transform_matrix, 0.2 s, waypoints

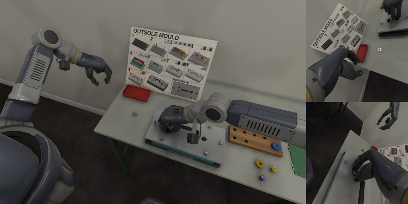R 406 72 78, 1 4 -100, 13 99 5, 10, tips 15 33 125, 24 57 126, 6 59 125, -10 42 57, -22 41 52. L 486 402 163, 0 0 -100, -71 71 0, 24, tips 15 -27 125, 23 -66 125, 7 -66 125, -10 -40 66, -21 -39 59. Base. Camera 106 28 608, 60 22 -77, 34 -94 0
right matrix: -0.992 0.128 0.008 0.406 0.128 0.991 0.045 0.072 -0.002 0.045 -0.999 0.078; gripper: 0.010; thumb: 0.015 0.033 0.125; index: 0.024 0.057 0.126; middle: 0.006 0.059 0.125; ring: -0.010 0.042 0.057; little: -0.022 0.041 0.052
left matrix: -0.708 -0.706 0.000 0.486 -0.706 0.708 -0.005 0.402 0.003 -0.003 -1.000 0.163; gripper: 0.024; thumb: 0.015 -0.027 0.125; index: 0.023 -0.066 0.125; middle: 0.007 -0.066 0.125; ring: -0.010 -0.040 0.066; little: -0.021 -0.039 0.059
base: 0.000 0.000 0.000

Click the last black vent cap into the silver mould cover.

right matrix: -0.991 0.130 0.007 0.405 0.130 0.991 0.040 0.073 -0.001 0.041 -0.999 0.075; gripper: 0.000; thumb: 0.016 0.042 0.122; index: 0.023 0.052 0.124; middle: 0.007 0.055 0.124
left matrix: -0.714 -0.700 0.001 0.486 -0.700 0.714 -0.005 0.402 0.003 -0.004 -1.000 0.163; ring: -0.010 -0.040 0.065; little: -0.022 -0.039 0.059
base: 0.000 0.001 0.000
